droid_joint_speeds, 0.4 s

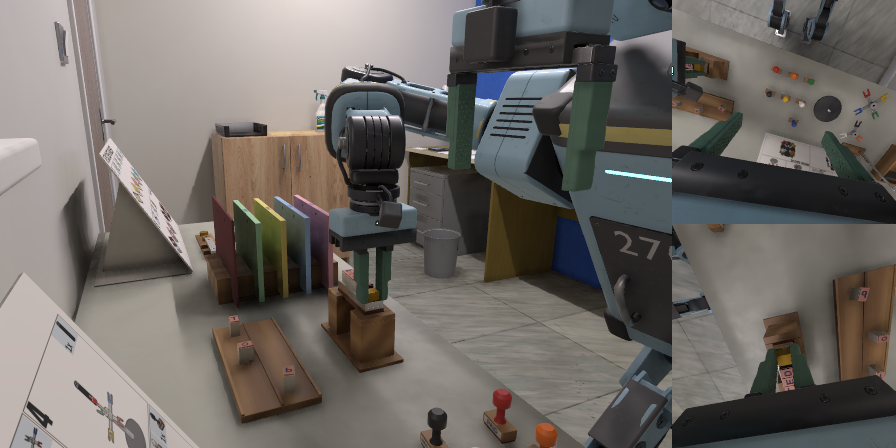R joints -30 122 62 129 98 -78 162, 408 -254 101, 0 0 -100, 100 -9 0, 19. L joints 141 9 -72 91 -71 110 -92, 432 -6 313, 0 0 -100, 0 100 0, 110. Torso joints 310. Base. Camera 735 265 365, -45 -86 -26, -89 46 -1

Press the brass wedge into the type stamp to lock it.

[-0.02, 0.01, -0.02, 0.00, -0.03, 0.03, 0.00, 1.00, 0.00, 0.00, 0.00, 0.00, 0.00, 0.00, 0.00, 0.00, 0.000, 0.000, 0.000, 0.000]
